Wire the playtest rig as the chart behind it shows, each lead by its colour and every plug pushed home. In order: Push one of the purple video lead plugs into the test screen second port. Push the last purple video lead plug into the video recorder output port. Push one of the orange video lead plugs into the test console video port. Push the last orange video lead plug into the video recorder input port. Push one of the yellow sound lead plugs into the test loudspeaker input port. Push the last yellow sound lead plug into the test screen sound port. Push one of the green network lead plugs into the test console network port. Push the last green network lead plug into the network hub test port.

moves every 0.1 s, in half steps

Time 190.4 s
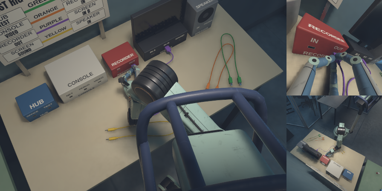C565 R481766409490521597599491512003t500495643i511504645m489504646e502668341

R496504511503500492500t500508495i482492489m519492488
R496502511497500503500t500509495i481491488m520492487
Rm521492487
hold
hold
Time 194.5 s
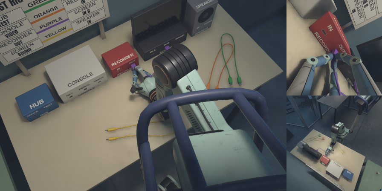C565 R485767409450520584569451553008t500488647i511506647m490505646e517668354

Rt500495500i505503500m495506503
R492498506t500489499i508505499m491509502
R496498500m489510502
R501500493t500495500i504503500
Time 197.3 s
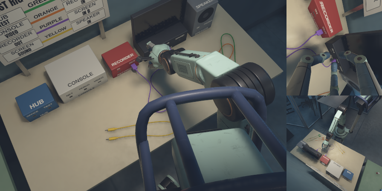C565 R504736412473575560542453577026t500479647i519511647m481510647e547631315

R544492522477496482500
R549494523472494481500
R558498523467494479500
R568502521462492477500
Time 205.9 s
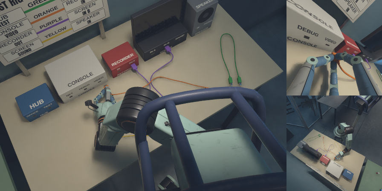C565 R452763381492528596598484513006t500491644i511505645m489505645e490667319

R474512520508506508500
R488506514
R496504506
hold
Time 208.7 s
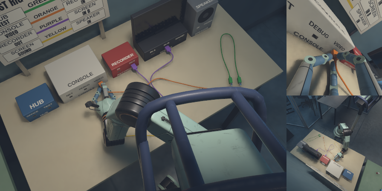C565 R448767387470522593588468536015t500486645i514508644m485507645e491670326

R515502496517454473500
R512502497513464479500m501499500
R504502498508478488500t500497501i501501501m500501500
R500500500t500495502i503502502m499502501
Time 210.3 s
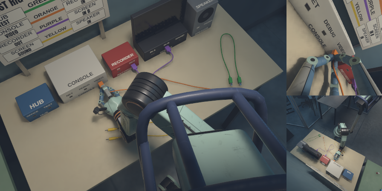C565 R449767386449519584569451553002t500491645i507504644m492505644e495669332

R489502515t500514493i484491489
R492502512t500513493i485491489m517490489
Ri485491490m516490490
Rt500512493i486492490
Rt500511494i487492491m515490491
Rm514491491
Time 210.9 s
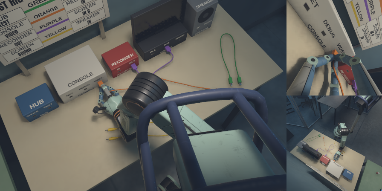C565 R448767387449519584569451553001t500491645i507504644m492505644e495669332

R496502506t500506497i492495495m509494495
R499502498t500496500i503501500m498500500
R503502492t500489502i510506502m491505502
R504500485497500499500t500488502i512507503m489505503
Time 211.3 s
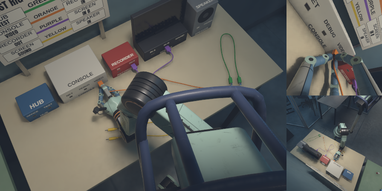C565 R449767386449519584569451553013t500484646i512507645m488508645e495669332

R501496478491500495500m490505502
R496494476485502491500t500497500i504502501m495502501
R492494475480502489500m499501500
R488490472479500487500
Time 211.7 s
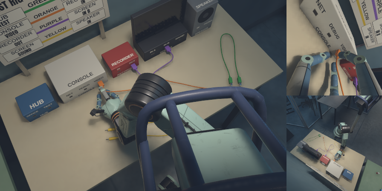C565 R448766380452532581566453558026t500479646i518510647m481511647e498663327

R490476472485500489500m501500500
R494460472491500495500
R501454476495500498500
R504456479
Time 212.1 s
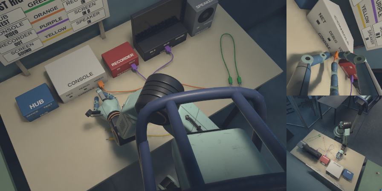C565 R447758374453539579564454561026t500479646i518510647m482511647e505653321

R504474489
R501492497
hold
hold
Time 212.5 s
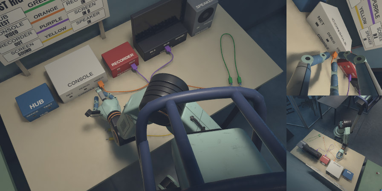C565 R447756374453539579564454561026t500479646i518510647m482511647e508650319

R506484493498502505500
R512470488497508512500
R527468491492516521500
R537470495487526525500
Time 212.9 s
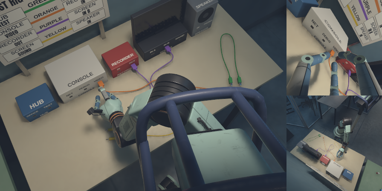C565 R450751372454538580572462559026t500479646i518510647m482511647e511647317

R548472501483534531500
R557476506482538534500
R560480509483542536500
R560484509485544535500
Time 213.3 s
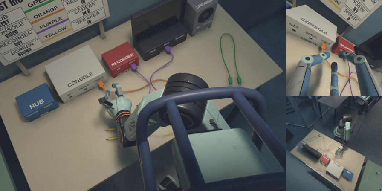C565 R462745373468539586592490539026t500479646i518510647m482511647e518641315

R559488505486544534500
R562492502486544534500
R562492502488544533500
R561492504490546533500
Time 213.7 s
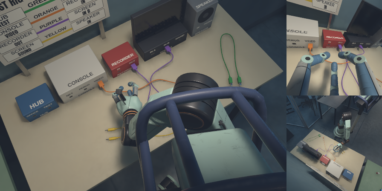C565 R478743374488543590598521503026t500479646i518510647m482511647e523638313

R560494507492546532500
R558496508494548533500
R559498510496548530500
R559500512497550529500
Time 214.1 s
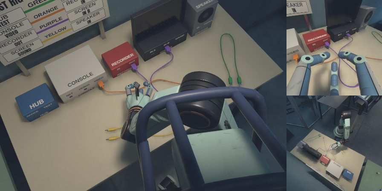C565 R492742376509546588585543469026t500479646i518510647m482511647e526637313

R560502513500550530500
R558504512502548530500
R556504513503550527500
R554504514503550527500
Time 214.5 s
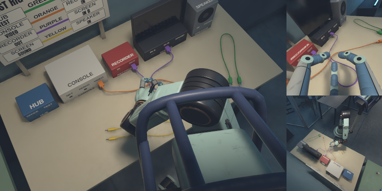C565 R505743379530550581556560443026t500479646i518510647m482511647e527637314

R553506512505550526500
R553506512507550525500
R551508513508550523500
R552508515509552522500
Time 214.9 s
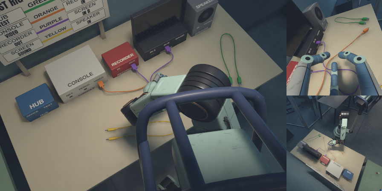C565 R517745381549554569519571432026t500479646i518510647m482511647e528637318

R551508513511552521500
R551506513513552520500
R551508513512552519500
R550508511512552517500
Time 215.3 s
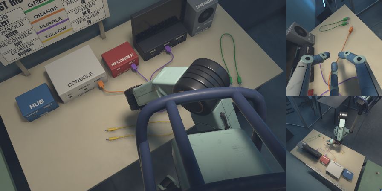C565 R529747383564557551481577439026t500479646i518510647m482511647e528639322

R550510511513552516500
R552512510515554515500
R555516511516554513500
R553516512515552511500
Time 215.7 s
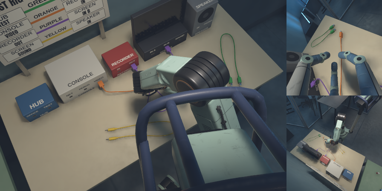C565 R541750385575560529452579462026t500479646i518510647m482511647e529641329

R551518508515554511500
R549520507515554511500
R550522511516552506500
R552526510513550505500
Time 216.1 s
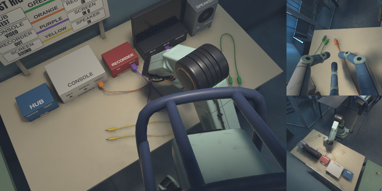C565 R552754387578563506438578493026t500479646i518510647m482511647e531645337

R551530508510542502500
R546530506504532498500
R532526504499518498500
R522522501497510497500
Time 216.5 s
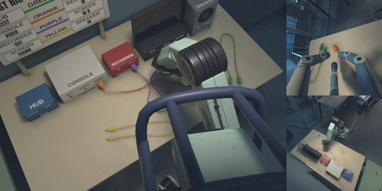C565 R561761387577563491438578508026t500479646i518510647m482511647e532650346

R513512501
R504504500
hold
hold
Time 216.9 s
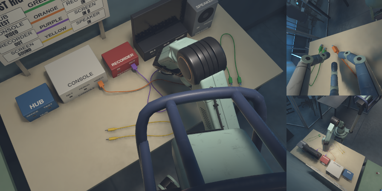C565 R562762387578562489439579508026t500479646i518510647m482511647e532652348

hold
R513508499500498500500
R526518495500496500500
R534526494500494500500
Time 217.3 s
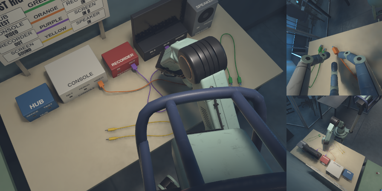C565 R566764387578562491439579507026t500479646i518510647m482511647e533652349

R536532493500494500500
R533528495499494498500
R527520497
R521516498502498499500
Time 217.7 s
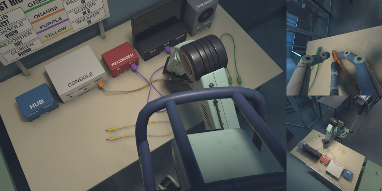C565 R572769386579561493439579505026t500479646i518510647m482511647e534654352

R514512496
hold
R500502500t500505500i495497500m505497500
R498502501t500503500i498499499m502499499
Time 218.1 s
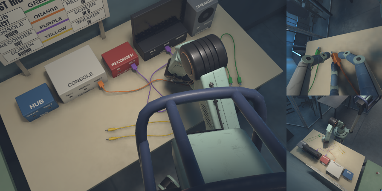C565 R574771386579561494439579505021t500481646i516509647m484510647e535655353

R498502501t500504498i493496497m507496497
R498502501t500504500i496498500m504497500
R498502501m503498501
R497502499i503502501m497501501
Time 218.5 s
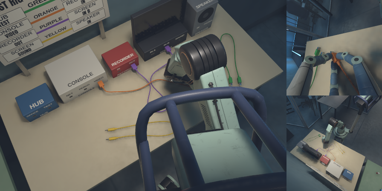C565 R573771386579561494439579505014t500485646i513507647m487507647e534655353

R497502499t500504500
R498502501t500503499i495498498m506497498
R498502501t500505497i491495496m510495496
Ri491495497
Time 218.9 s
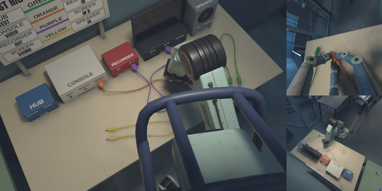C565 R573772386579561494439579505012t500486646i512506646m488506646e534655353

Rt500506497
R500498500i492496496m508496496
R500492500t500507497i491496495m509496495
R500482500t500507497i489495495m510495495
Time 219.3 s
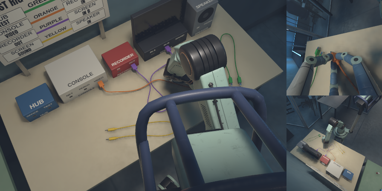C565 R573770386579561494439579505009t500489645i512505646m488505646e534655352

R500476500i489495494m511495494
R500472500t500502499i490497496m510497496
R500472500
R500482500
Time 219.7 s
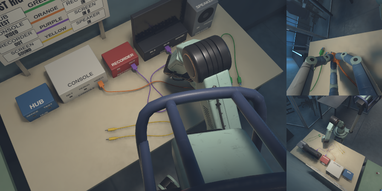C565 R573765386579561494439579505008t500489645i512505646m488505646e536651349

Ri490497495m510497495
hold
R500500500
R500496500t500502499
R494482501500494500500i489498495m511498495
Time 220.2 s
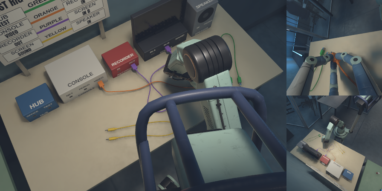C565 R573764386579561494439579505008t500489645i512505646m488504646e536650348

R487468499498484501500
R479466496492474497500t500501500
R472468495488464492500
R463474496483458490500
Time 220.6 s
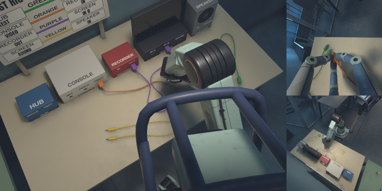C565 R568757386580559506441580490008t500489645i512505646m488505646e535645341

R461478495480456489500
R459484496482456488500
R462488497481456486500
R462492497480456485500i489497494
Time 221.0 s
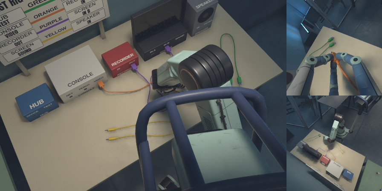C565 R560753385580554525457581460008t500489645i512505646m488505646e532643335

R460496498480458485500m512498494
R459498496482458484500t500501500i488498494
R458498494481456482500i488497494
R456498493481456482500
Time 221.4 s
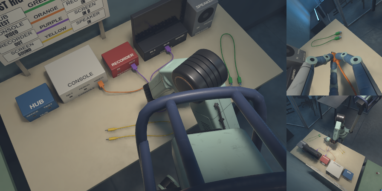C565 R550752385576549543485578439008t500489645i511505646m489505646e528643331

R455500496483458481500t500501499i487497494m513498494
R453502496484460478500t500502499i486497493m514497493
R451502497484460478500t500501500i487497494m513498494
R449502498484458478500i488498494m512498494
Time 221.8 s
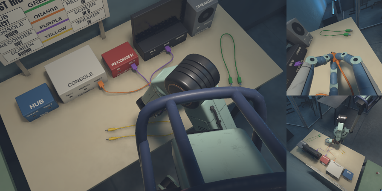C565 R540752384567544560517569430008t500489645i511505646m489505646e523644328

R448504496486456478500t500501499i486497493m514498493
R449506498487458475500t500502498i485496492m515497492
R450506500487460475500t500503498i484496491m516496491
R446506501489458474500
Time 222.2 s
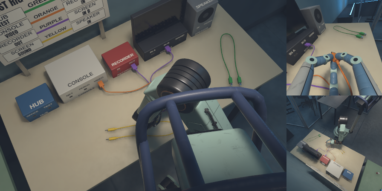C565 R528753384553540575551555434007t500489645i511505645m489504645e519645326

R444504500491458473500m516497492
R440506502491460473500
R436508503493460473500
R433510505494458472500
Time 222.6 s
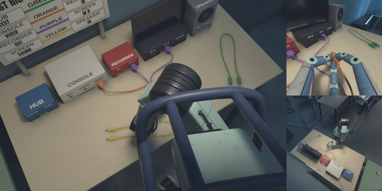C565 R514754385536536586579538451007t500489645i511505645m489504645e513648325

R431510506496458471500t500502500
R430510508498460470500
R429512511500460470500
R423516513502460469500t500502499
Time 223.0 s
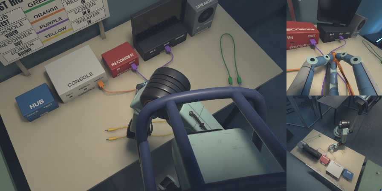C565 R500756387519532593595519474007t500489645i511505645m489504646e508652325

R418518516503460471500
R412522523506462469500i483497491
R410524530510464472500
R422522531509474481500
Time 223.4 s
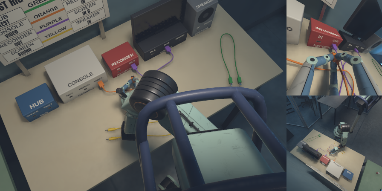C565 R479761392497526597600494505007t500489645i511505645m489504646e501660328

R439520530507484491500
R459514526506494499500m517497491
R476510521
R488506514502500504500t500500499i486497493m515498493
